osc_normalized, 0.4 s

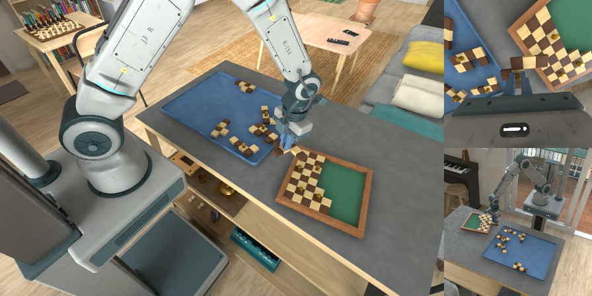R 461 -274 94, 0 0 -100, -36 -93 0, 10. Base. Camera -40 -448 637, 50 44 -74, 64 -77 -3

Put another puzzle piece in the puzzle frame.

[-0.037, -0.535, -0.001, -0.005, -0.004, 0.438, 1.00, 0.000, 0.000, 0.000]
